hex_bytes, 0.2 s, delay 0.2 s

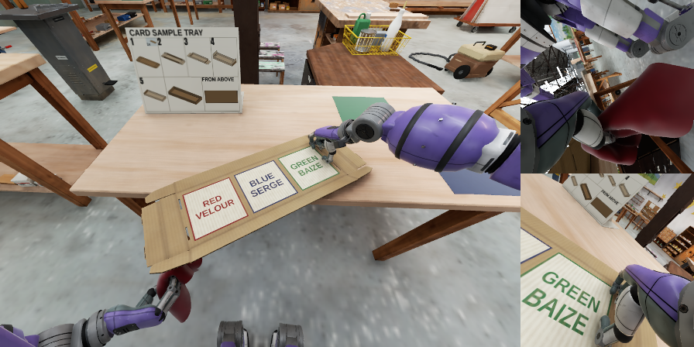R 202 436 429, 0 100 0, -42 0 91, 27, tips 16 18 106, 17 76 107, 6 44 73, -10 41 65. L -231 540 67, 32 33 89, -94 0 34, 0, tips 16 -39 125, 21 -50 126, 7 -50 126, -13 -47 122. Base. Camera 1275, 0 78 62, 100 0 0

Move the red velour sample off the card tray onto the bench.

800800800800800800B5B80080080080080080080080080080080080080681D7EB800800800FFF800800800800800800800800800800800800800800800
